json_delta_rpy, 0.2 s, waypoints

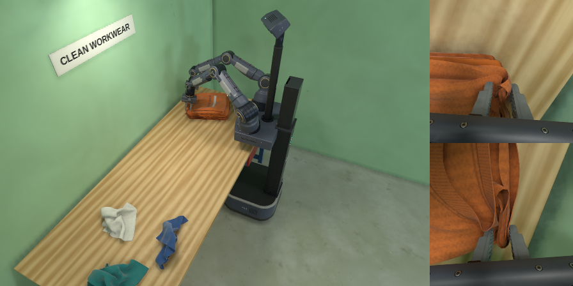R 684 -163 881, 16 6 -99, 92 35 17, 24. L 608 25 881, 16 6 -99, 92 36 17, 26. Base. Camera -363 1581 2184, 31 -66 -68, -91 -42 -1

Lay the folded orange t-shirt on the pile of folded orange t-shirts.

{"right": {"position": {"x": 31.7, "y": 14.8, "z": -5.0}, "rotation": {"roll": 1.8, "pitch": -4.0, "yaw": 0.0}, "grip": 0.24}, "left": {"position": {"x": 31.7, "y": 14.8, "z": -5.0}, "rotation": {"roll": 1.8, "pitch": -4.0, "yaw": -0.1}, "grip": 0.23}, "base": {"forward": 0.2, "left": -0.3, "turn_left": 0.0}}
